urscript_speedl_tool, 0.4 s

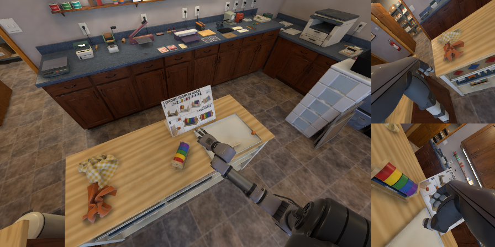R 120 768 431, 9 90 42, -77 -20 60, 42, tips 18 18 125, 23 75 125, 5 75 125, -20 145 97, -44 122 86. L -425 721 -200, 0 100 0, 67 0 -74, 96, tips 15 12 123, 26 -105 124, 5 -106 125, -16 -106 122, -40 -102 103. Base. Head -42 52. Camera 946, 0 79 62, 100 0 0

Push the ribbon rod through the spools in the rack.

speedl(in_tool([-0.072, -0.114, 0.100, 0.12, 0.37, 0.53]), a=5) # right
rq_move(144) # right
set_thumb([0.000, 0.000, 0.000]) # right
set_index([0.000, 0.000, 0.000]) # right
set_middle([0.000, 0.000, 0.000]) # right
set_ring([0.000, 0.000, 0.000]) # right
set_little([0.000, 0.000, 0.000]) # right
speedl(in_tool([-0.001, -0.001, 0.001, 0.00, 0.00, 0.00]), a=5) # left
rq_move(0) # left
set_thumb([0.000, 0.000, 0.000]) # left
set_index([0.000, 0.000, 0.000]) # left
set_middle([0.000, 0.000, 0.000]) # left
set_ring([0.000, 0.000, 0.000]) # left
set_little([0.000, 0.000, 0.000]) # left
set_base([0.000, 0.000, 0.000])
set_head([0.00, 0.00])
